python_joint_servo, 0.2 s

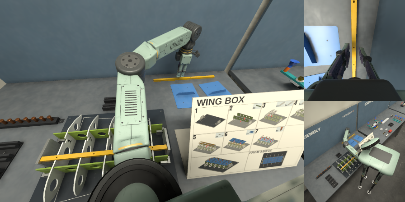R joints 3 103 91 63 84 92 35, 773 -377 50, 12 -1 -99, 97 -20 12, 27. Torso joints 604. Base. Head -17 49. Camera 231 -24 481, 63 -20 -75, -30 -96 0
arm.servo_j([0.061, 1.800, 1.582, 1.103, 1.462, 1.604, 0.605])
arm.gripper.move(0.027)
torso.move(0.604)
base.move(0.000, 0.000, 0.000)
head.move(-0.301, 0.849)

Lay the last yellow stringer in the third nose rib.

arm.servo_j([0.060, 1.794, 1.583, 1.108, 1.472, 1.584, 0.602])
